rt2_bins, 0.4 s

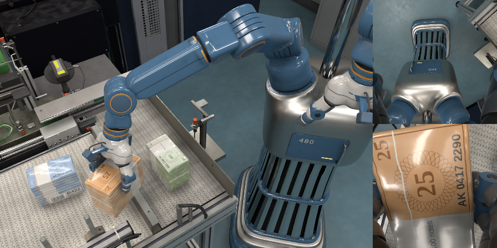R 540 -565 1073, 33 -15 -93, -49 -87 -4, 74, tips 0 -55 116, 14 39 117, -16 45 117. L 480 -70 1297, 0 0 -100, 0 -100 0, 115, tips 0 72 116, 15 -71 117, -15 -71 117. Camera 979 -264 1776, -67 -16 -73, -21 98 -2

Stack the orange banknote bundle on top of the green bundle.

0 99 144 133 128 129 187 123 128 128 128 128 128 128 128 128 128 128 128 128 128 128 128 0 128 128 128 128 128 128 128 128 128
